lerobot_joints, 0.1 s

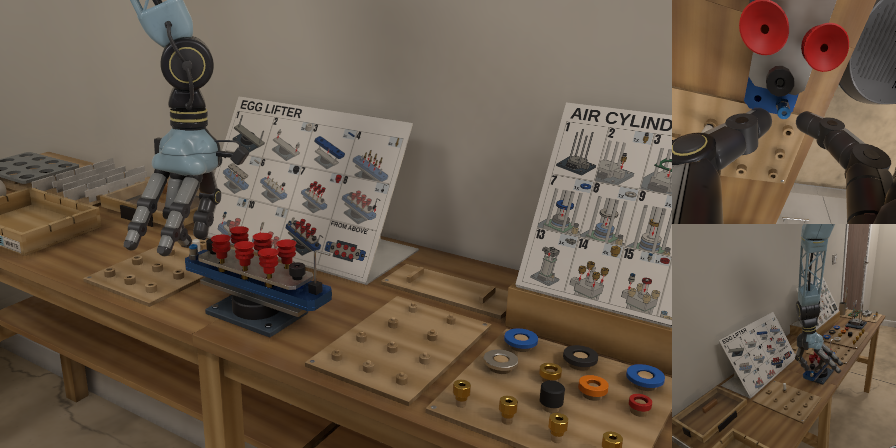R joints -32 76 -23 102 73 25 123, 601 122 905, -8 -1 -100, -98 -17 8, 23, tips 0 -24 176, 30 125 157, 0 22 178, -30 125 157. Torso joints 884. Base. Camera -279 -722 1381, 79 50 -36, 53 -85 -1
{"j1.pos": -32.4, "j2.pos": 76.1, "j3.pos": -22.9, "j4.pos": 102.3, "j5.pos": 73.4, "j6.pos": 24.6, "j7.pos": 123.1, "grip.pos": 15, "thumb_x.pos": 0.0, "thumb_y.pos": -24.1, "thumb_z.pos": 175.8, "index_x.pos": 30.3, "index_y.pos": 124.7, "index_z.pos": 156.8, "middle_x.pos": 0.0, "middle_y.pos": 22.0, "middle_z.pos": 177.9, "ring_x.pos": -30.3, "ring_y.pos": 124.8, "ring_z.pos": 156.8, "t1.pos": 883.6, "forward.pos": 0.0, "left.pos": 0.0, "turn_left.pos": 0.0}

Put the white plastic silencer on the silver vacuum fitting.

{"j1.pos": -33.2, "j2.pos": 74.0, "j3.pos": -23.9, "j4.pos": 103.9, "j5.pos": 72.1, "j6.pos": 25.6, "j7.pos": 124.1, "grip.pos": 15, "thumb_x.pos": 0.0, "thumb_y.pos": -24.0, "thumb_z.pos": 175.7, "index_x.pos": 30.3, "index_y.pos": 124.9, "index_z.pos": 157.3, "middle_x.pos": 0.0, "middle_y.pos": 22.7, "middle_z.pos": 178.1, "ring_x.pos": -30.3, "ring_y.pos": 124.7, "ring_z.pos": 156.9, "t1.pos": 883.6, "forward.pos": 0.0, "left.pos": 0.0, "turn_left.pos": 0.0}
